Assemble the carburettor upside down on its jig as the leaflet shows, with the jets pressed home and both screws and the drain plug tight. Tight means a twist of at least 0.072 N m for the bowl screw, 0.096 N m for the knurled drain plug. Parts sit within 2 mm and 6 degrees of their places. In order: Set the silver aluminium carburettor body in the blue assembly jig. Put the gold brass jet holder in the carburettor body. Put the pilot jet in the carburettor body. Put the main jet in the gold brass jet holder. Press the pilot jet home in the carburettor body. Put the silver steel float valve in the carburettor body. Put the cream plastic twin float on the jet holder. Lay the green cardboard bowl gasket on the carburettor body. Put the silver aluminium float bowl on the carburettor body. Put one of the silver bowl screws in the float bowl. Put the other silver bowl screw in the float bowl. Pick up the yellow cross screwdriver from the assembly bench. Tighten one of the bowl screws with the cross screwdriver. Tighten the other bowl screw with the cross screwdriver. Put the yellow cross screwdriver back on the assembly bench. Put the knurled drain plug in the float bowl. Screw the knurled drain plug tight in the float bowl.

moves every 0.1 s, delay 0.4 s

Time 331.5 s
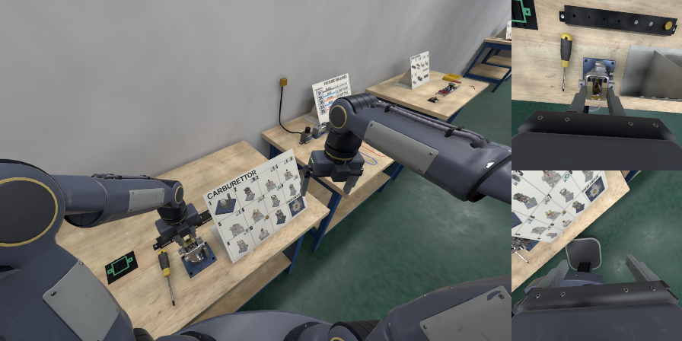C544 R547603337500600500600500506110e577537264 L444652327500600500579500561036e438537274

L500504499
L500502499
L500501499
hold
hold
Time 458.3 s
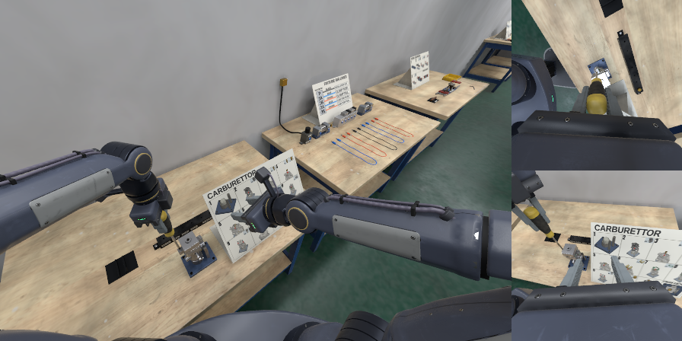C544 R490613331440564547562500579054e576536258 L437620322500600500488500599029e420537249

L500504499499556500500
L501504499499557500500
L501504499500557500500
L500504498500553500500
L500504498500534500500
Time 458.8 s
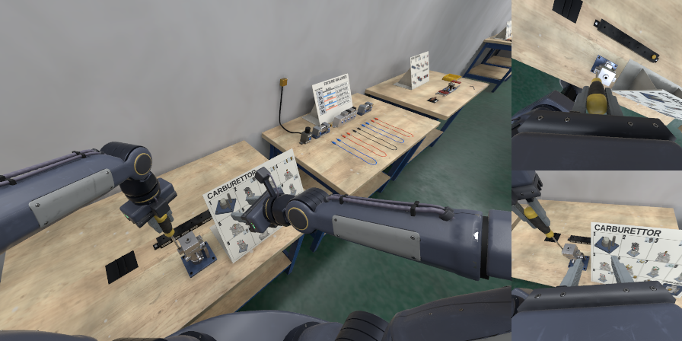C544 R490613331440564547562500579054e576536258 L437620322500600501560500580028e420537249

hold
L500504499499503500500
hold
hold
hold
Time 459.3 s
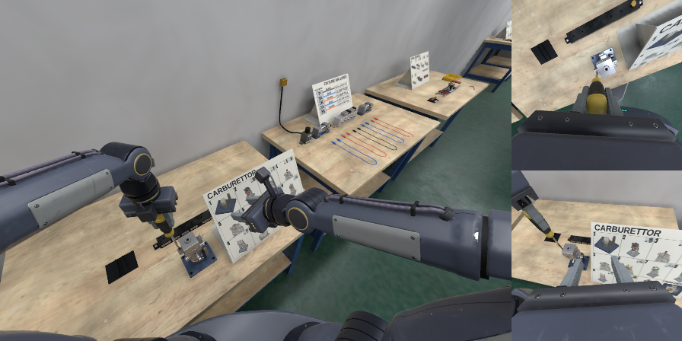C544 R490613331440564547562500579054e576536258 L437620322500600501599500513028e420537249

L500504498500514500500
L500504498500529500500
L500504499499536500500
L501504499499537500500
L501504499499538500500
